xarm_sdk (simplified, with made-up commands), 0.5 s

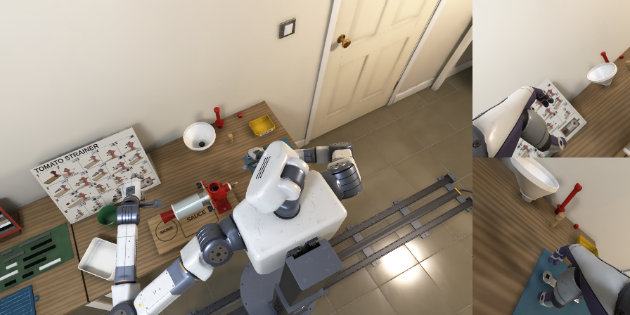R 518 -125 831, 0 0 -100, 100 -1 0, 64, tips 15 8 125, 24 86 126, 6 88 125, -10 40 66, -21 39 59. L 479 402 1122, 37 -8 -93, -91 19 -37, 73, tips 15 -3 125, 24 -91 126, 6 -91 125, -10 -40 66, -22 -39 59. Base. Camera -215 212 2270, 48 -16 -86, -43 -90 -7
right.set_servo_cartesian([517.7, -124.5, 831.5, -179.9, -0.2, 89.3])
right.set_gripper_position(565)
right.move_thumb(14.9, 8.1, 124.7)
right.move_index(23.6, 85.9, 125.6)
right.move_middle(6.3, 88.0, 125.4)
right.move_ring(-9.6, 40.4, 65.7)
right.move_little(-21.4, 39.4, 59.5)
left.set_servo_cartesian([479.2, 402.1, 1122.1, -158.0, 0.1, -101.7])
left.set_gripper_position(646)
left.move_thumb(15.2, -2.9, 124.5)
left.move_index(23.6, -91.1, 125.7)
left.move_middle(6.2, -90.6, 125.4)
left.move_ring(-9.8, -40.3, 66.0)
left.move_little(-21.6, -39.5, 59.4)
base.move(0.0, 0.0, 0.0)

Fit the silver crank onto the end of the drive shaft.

right.set_servo_cartesian([517.9, -124.6, 820.0, -180.1, -0.2, 89.3])
right.set_gripper_position(353)
right.move_thumb(14.9, 21.6, 123.6)
right.move_index(23.6, 72.8, 124.4)
right.move_middle(6.3, 74.4, 124.2)
right.move_ring(-9.7, 40.6, 65.2)
right.move_little(-21.0, 39.4, 59.3)
left.set_servo_cartesian([479.1, 402.0, 1122.2, -158.0, 0.1, -101.8])
left.move_middle(6.1, -91.0, 125.7)
left.move_ring(-9.9, -40.2, 65.3)
left.move_little(-20.8, -39.6, 59.6)
base.move(0.0, 0.1, 0.0)
